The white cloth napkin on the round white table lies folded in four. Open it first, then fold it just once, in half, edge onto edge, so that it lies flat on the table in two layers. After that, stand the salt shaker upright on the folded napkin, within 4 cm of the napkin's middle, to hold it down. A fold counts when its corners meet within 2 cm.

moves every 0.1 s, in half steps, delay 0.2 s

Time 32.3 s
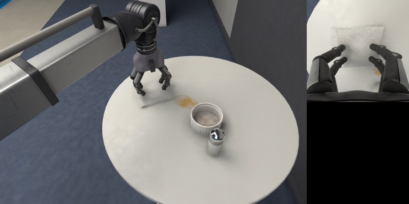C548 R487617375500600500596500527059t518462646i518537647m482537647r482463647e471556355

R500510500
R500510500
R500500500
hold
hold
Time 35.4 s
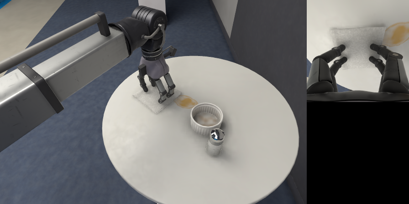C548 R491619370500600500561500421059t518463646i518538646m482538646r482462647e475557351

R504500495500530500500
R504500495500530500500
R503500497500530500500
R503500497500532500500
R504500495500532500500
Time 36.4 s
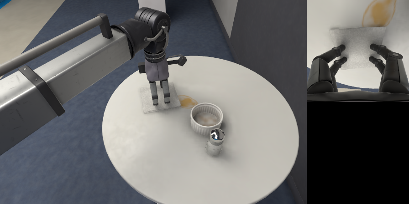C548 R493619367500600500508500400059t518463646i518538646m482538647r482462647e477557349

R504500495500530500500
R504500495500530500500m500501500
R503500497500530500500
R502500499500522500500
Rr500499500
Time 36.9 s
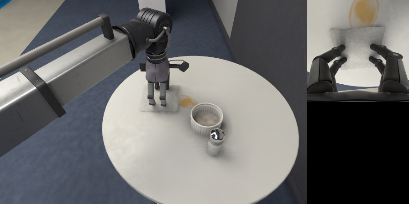C548 R494619366499600500479500402059t518462646i518538646m482538647r482462647e478557348

Ri500501501
R500500500501500498500
hold
hold
hold
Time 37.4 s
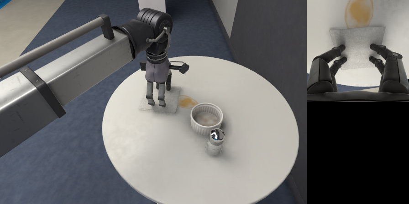C548 R494619366500600500474500404059t518462646i518537647m482538647r482462647e477557347

R500496500m500501500
R500486500i500502500e501484498
R500474500r500501500e501474498
R500472500i500500499m500500499r500501500e502474501
R500484500m500499500e502484501
Ri500499500
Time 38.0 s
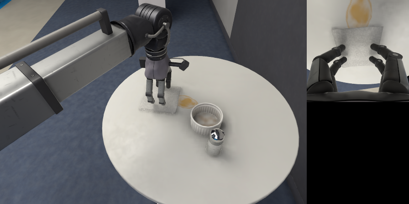C548 R494614366500600500474500403060t518462646i518539647m482538647r482462647e477553347

hold
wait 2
R516500480498498501500t500503500i500496500m500497500r500504500
R533500460t500505500i500492499m500492499r500508499
R539500453498498501500t500502500i500498500m500498500r500502500
R536500454498498501500t500505500i500493499m500493499r500507499
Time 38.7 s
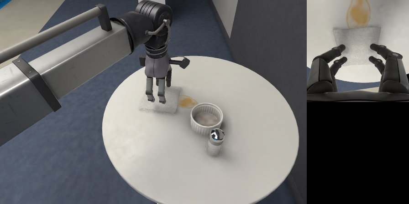C548 R497614363500600499475499403057t518464646i518536647m482536647r482464647e481553344

R539500453496498501500t500499500i500501500m500502500r500498500
R536500454496496501500t500499500
R523500473t500498500
Ri500502500
hold
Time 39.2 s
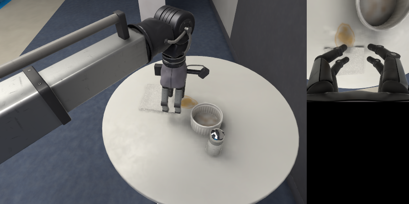C548 R507614350498600497477496403051t518466646i518533646m482533646r482466646e489553336

hold
R500500500
hold
R500502500
R500504500
R500506500
R500506500
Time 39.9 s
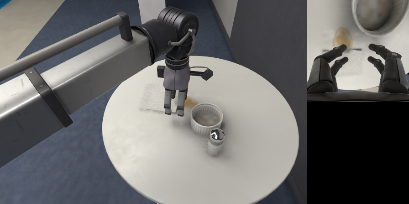C548 R507614350499600496477496403053t518466646i518534646m482534646r482466646e489553336

R500508500
R500508500
R500508500
R500510500
R500510500
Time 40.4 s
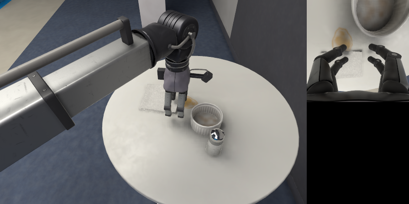C548 R507616350499600496477496403053t518466646i518534646m482534646r482466646e489555336

R500510500
R500510500
R500510500
R500510500
R500498500r500500501e500498500
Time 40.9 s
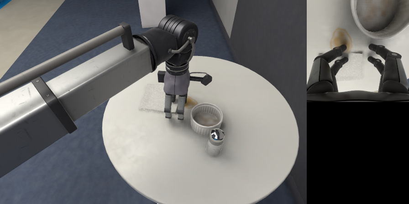C548 R507619350499600497477496403053t518466646i518534646m482534646r482466645e489558336

Rr500500502
hold
hold
Rr500499501
Rt500504500i500496500m500496500r500504500
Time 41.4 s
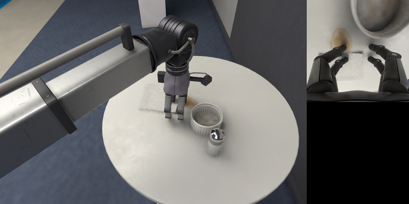C548 R507619350499600497477497403053t518466646i518534646m482534646r482466646e489557336

R502500507t500505500i500495500m500495500r500505500
R504502514
R504502516t500505500i500495500m500495500r500505500
R504500514t500505500i500495500m500495500r500504500
R504500516i500495500r500503501
R504500516t500505500i500495500m500495500r500503501
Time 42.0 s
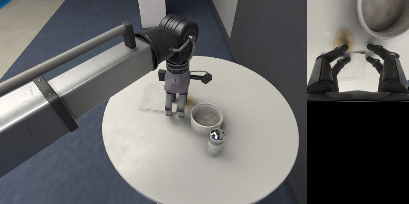C548 R507619353499600497477496403041t518472646i518529646m482529646r482474646e490558338

R504500516t500504500i500495500m500496500r500503501
R503500511t500504500i500495500m500496500r500503501
R502500507t500504500i500495500m500496500r500503501
Rt500504500i500495500m500496500r500503501
Rt500504500i500495500m500496500r500504500
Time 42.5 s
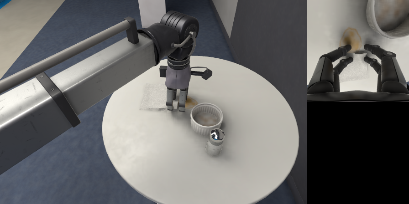C548 R508619356499600496477496403027t518478646i518521646m482523646r482481646e491558342

Rt500504500i500495500m500496500r500504500
Rt500504500i500495500m500496500r500504500
Rt500504500i500495500m500496500r500504500
Rt500504500i500495500m500496500r500504500
Rt500504500i500495500m500496500r500504500
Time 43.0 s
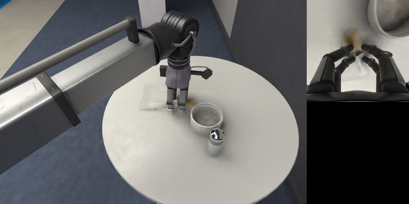C548 R508619357499600496477496403014t518485646i518514646m482517646r482486646e491558342

Rt500504500i500495500m500496500r500504500
Rt500504500i500495500m500495500
Rt500504500i500495500m500495500r500504500
Rt500504500i500495500m500495500
Rt500504500i500495500m500495500r500504500
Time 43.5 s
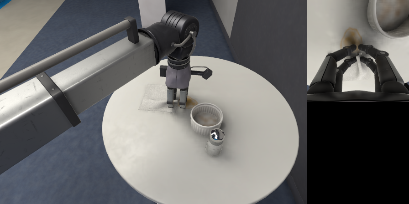C548 R508619356499600496477496403001t518491646i518507647m482511647r482491646e491558342

Rt500505500i500494500m500494500r500505500
Rt500506500i500494499m500493499
Rt500507499m500498499r500501500
Rt500505498i500492497m500493497r500505498
Rt500510495i500484493m500485494r500513495
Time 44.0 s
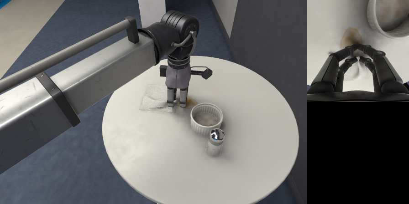C548 R508619356498600496477496403000t518494648i518506649m482509648r482492647e491557342

Rt500515492i500477488m500478490r500520491
Rt500517491i500474486m500475488r500523489
Rr500523488
hold
R500498500
R500488500e498488499
R500476500e498476499
R500472500e500472500
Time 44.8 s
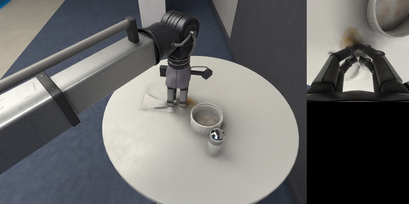C548 R508619356498600496477496403000t518495647i518505648m482508648r482493647e491557342

R500480500e500480500
hold
hold
hold
hold
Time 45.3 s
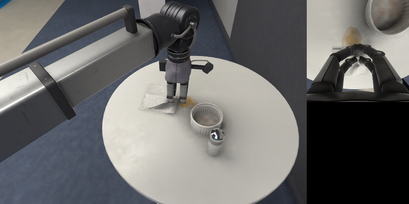C548 R508614356499600496477496403000t518495647i518505648m482508648r482493647e491552342

hold
hold
hold
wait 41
R499498502485500494500
R499494504470500487500
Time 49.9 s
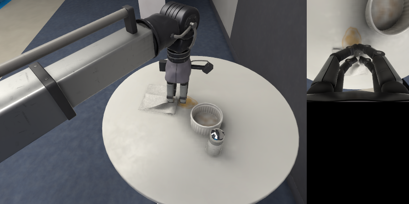C548 R508614356499600496477496403000t518495647i518505648m482508648r482493647e491552342

R498490508466500488500
R500484508465500490500m500476487
R501480511465500492500
R501476517465500492500
R505470525465500492500
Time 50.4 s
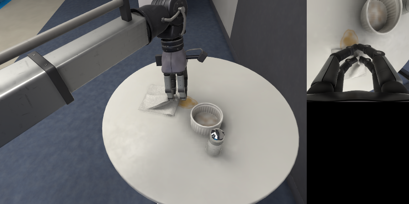C548 R509610357508594467476470408000t518495647i518505648m482508648r482493647e487552359

R508466536465500492500
R513466554469500493500
R517466570473500494500
R520476581480500496500
R521486583
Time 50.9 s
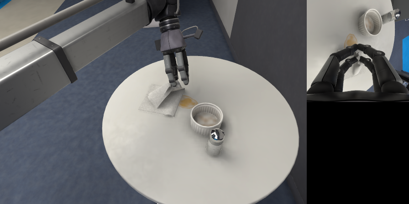C548 R511602368515580441473446420000t518495647i518505648m482508648r482493647e487553385

R522500582502500501500
R520512579510500503500
R520526573520500504500
R517534561527500506500
R514536544533500508500
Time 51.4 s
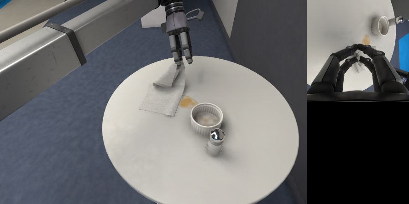C548 R517603390514582444473448419000t518495647i518505648m482508648r482493647e494552405

R510536530535500508500
R506532516535500508500
R502526507535500508500
R502520501535500508500
R502516499535500508500
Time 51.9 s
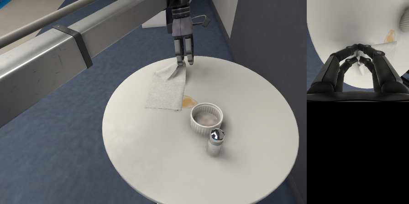C548 R519611399507596472476474406000t518495647i518505648m482508648r482493647e499553397

R501510498535500508500
R501506496533500508500
R501502498522500504500
hold
hold
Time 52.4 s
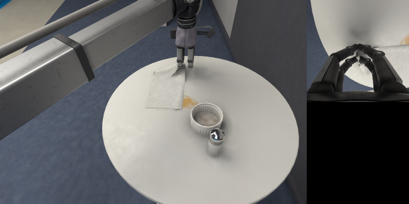C548 R519614399500600500477500403000t518495647i518505648m482508648r482493647e502553381

hold
hold
hold
hold
hold
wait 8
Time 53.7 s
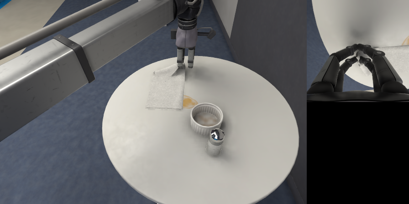C548 R519614399500600500477500403000t518495647i518505648m482508648r482493647e503553380

hold
hold
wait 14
R500506500
R500516500e502516501
R500524500e502524501
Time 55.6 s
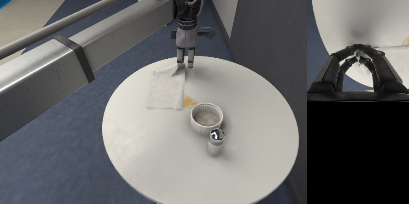C548 R519614399500600500477500403000t518495647i518505648m482508648r482493647e502553380

R500520500e502520501
hold
hold
hold
hold
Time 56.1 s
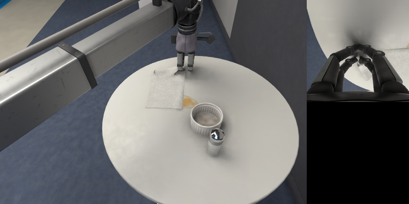C548 R519618399500600500477500403000t518495647i518505648m482508648r482493647e503557380

hold
R502500507
R504500514t500511493i500481489m500481490r500518491
R503500518t500498497i500498495m500497495r500502496
R504500516t500486499i500514498m500511498r500488499
R503500509t500484500i500518499m500515499r500484500
Rm500516501r500483501
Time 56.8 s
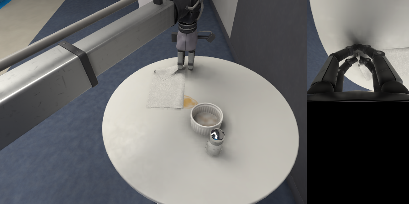C548 R520618402500600500477500403000t518492646i518505646m482509646r482492646e503557384

Rm500509501r500491501
Rm500503500r500497500
hold
Rm500499500r500501500
R500490500e499490502
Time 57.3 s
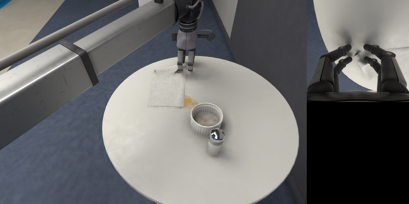C548 R520618403500600500477500403029t518477647i518522646m482523646r482476646e504557384

R500474500e499474502
R500460500e499462502
R500456500e499456502
R500462500e499462502
R500478500e499478502
hold
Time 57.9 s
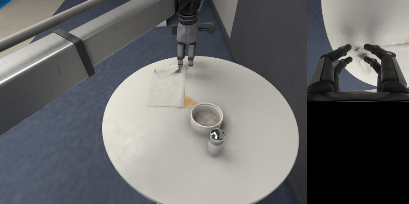C548 R520610403500600500477500403029t518477647i518522646m482523646r482477646e504547384

hold
hold
hold
R469500478500484500500t500504500i500497500m500497500r500503500
R437500458502468501500t500509500i500492500m500492500r500509500
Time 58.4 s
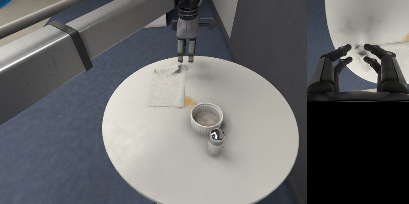C548 R520608403500600500477500403029t518477647i518522646m482523646r482477646e504547384

R424498448502464501500t500504500i500497500m500497500r500503500
R425500449502464501500t500505498i500493498m500493498r500507498
R427500451502462501500t500502500i500498500m500499500r500502500
R430498454502464501500t500504500i500496500m500496500r500504500
R459500471502478501500i500498501m500498501
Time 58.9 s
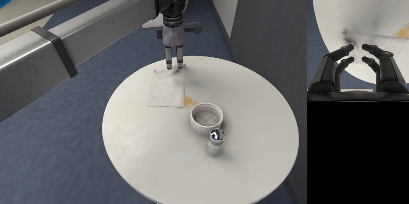C548 R504608391500600502505502400016t518485646i518516646m482516646r482484646e486547370

R486500490t500503501i500496501m500496501r500504501
Rt500501499i500498499m500498499r500502499
Rt500507497i500490496m500490496r500510496
Rt500502499i500498499m500498499r500502499
Rt500505499i500493498m500493498r500507498
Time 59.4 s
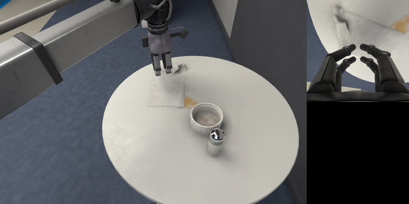C548 R496608387500600503519503402007t518489646i518512646m482512646r482488646e481546366

Rt500507497i500490496m500490496r500510496
hold
R500502500t500495502i500505503m500505503r500495503
R500504500i500506503m500505503
R500504500r500495502
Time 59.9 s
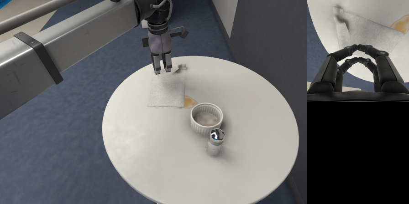C548 R496608387499600503519503402000t518494644i518506644m482506644r482494644e481547366

R500504500
R500504500i500501500
R500506500
R500506500
R500508500
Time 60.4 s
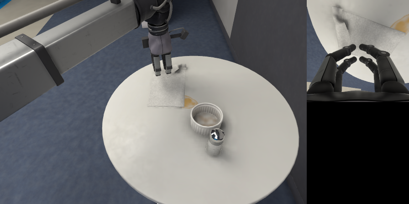C548 R496609387499600503519503402007t518488647i518511647m482511647r482489646e481548366

R500508500
R500508500
R500508500
R500510500
R500510500
